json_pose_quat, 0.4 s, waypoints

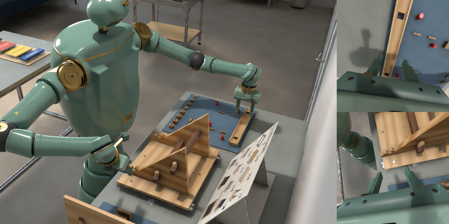R 325 -290 144, -4 50 -86, 100 8 0, 60. L 563 367 99, 0 0 -100, -100 -7 0, 54. Base. Camera 914 -1027 1037, -40 72 -56, 87 49 2
{"right": {"position": [0.325, -0.290, 0.144], "rotation": [0.190, -0.656, -0.708, -0.177], "gripper": 0.060}, "left": {"position": [0.563, 0.367, 0.099], "rotation": [0.001, 0.733, -0.680, -0.002], "gripper": 0.054}, "base": [0.000, 0.000, 0.000]}

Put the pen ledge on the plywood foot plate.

{"right": {"rotation": [0.190, -0.657, -0.708, -0.177]}, "left": {"position": [0.565, 0.368, 0.060], "rotation": [0.001, 0.733, -0.680, -0.001]}}
